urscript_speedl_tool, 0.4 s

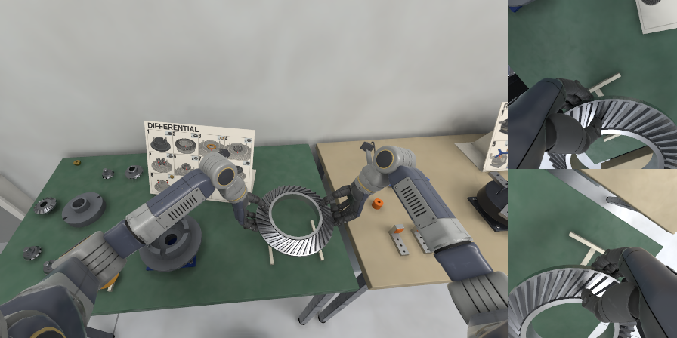R 208 599 388, -86 52 2, 52 85 -7, 33, tips 21 50 120, 23 98 124, 4 98 125, -13 103 120, -28 97 106. L 33 598 375, 84 52 14, 50 -85 14, 29, tips 20 -53 119, 23 -97 124, 4 -96 125, -13 -102 120, -28 -97 106. Base. Camera 798, 0 75 67, 100 0 0

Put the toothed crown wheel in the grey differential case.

speedl(in_tool([-0.014, -0.120, 0.120, -0.02, 0.00, 0.02]), a=5) # right
rq_move(209) # right
set_thumb([0.000, 0.000, 0.000]) # right
set_index([0.003, 0.000, -0.001]) # right
set_middle([0.000, 0.000, 0.000]) # right
set_ring([0.000, 0.000, 0.000]) # right
set_little([0.000, 0.000, 0.000]) # right
speedl(in_tool([0.031, -0.042, -0.163, 0.00, -0.02, -0.02]), a=5) # left
rq_move(220) # left
set_thumb([-0.006, 0.012, 0.007]) # left
set_index([0.000, 0.000, 0.000]) # left
set_middle([0.000, 0.000, 0.000]) # left
set_ring([0.000, 0.000, 0.000]) # left
set_little([0.000, 0.000, 0.000]) # left
set_base([0.000, 0.000, 0.000])
